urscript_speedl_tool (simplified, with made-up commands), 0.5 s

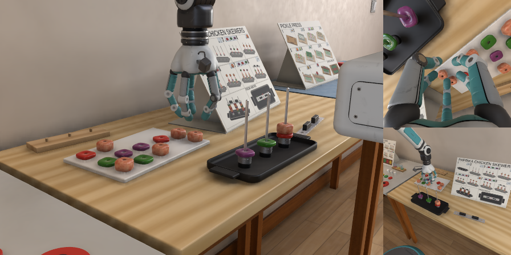R 8 229 893, 1 100 0, -73 0 68, 43, tips 0 -30 147, 28 -9 147, 17 24 146, -18 24 146, -28 -9 147. Base. Camera 334, 0 29 96, 100 0 0

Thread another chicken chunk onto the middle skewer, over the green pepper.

speedl(in_tool([0.120, 0.075, 0.067, -0.01, 0.00, -0.26]), a=5)
rq_move(185)
set_thumb([0.000, 0.000, 0.000])
set_index([0.000, 0.000, 0.000])
set_middle([0.000, 0.000, 0.000])
set_ring([0.000, 0.000, 0.000])
set_little([0.000, 0.000, 0.000])
set_base([0.000, 0.000, 0.000])
